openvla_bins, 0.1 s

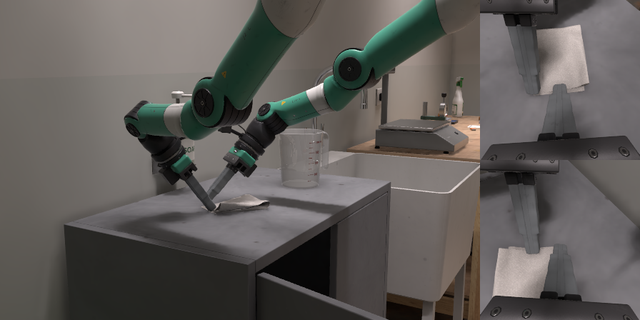R -76 90 1276, -63 77 -9, -34 -16 93, 0. L -68 99 1232, 53 75 40, 46 14 -88, 0. Base. Camera 325, -1 -98 -17

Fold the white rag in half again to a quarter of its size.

128 128 129 128 130 129 0 128 128 128 128 128 128 2 128 128 128
